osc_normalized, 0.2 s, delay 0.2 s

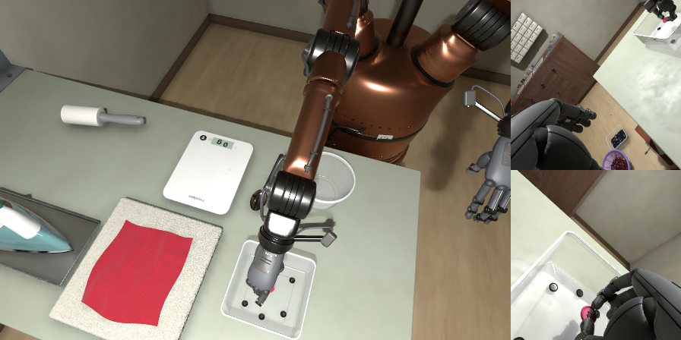R 760 -155 795, 4 7 -100, 98 -21 3, 8, tips 15 24 91, 15 51 92, 5 37 54, -9 35 49. L 520 151 950, 0 0 -100, -100 0 0, 81, tips 13 10 103, 18 -89 104, 3 -89 105, -11 -90 102. Camera 918 -140 1463, -52 -16 -84, -31 95 1

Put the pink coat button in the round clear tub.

[-0.002, 0.002, 0.049, 0.000, 0.000, 0.000, 1.00, 0.000, 0.000, 0.000, 0.000, 0.000, 0.000, 0.000, 0.000, 0.000, 0.000, 0.000, 0.000, 0.000, 0.000, 0.000, 0.000, 0.000, 0.000, -1.00, 0.000, 0.000, 0.000, 0.000, 0.000, 0.000, 0.000, 0.000, 0.000, 0.000, 0.000, 0.000]
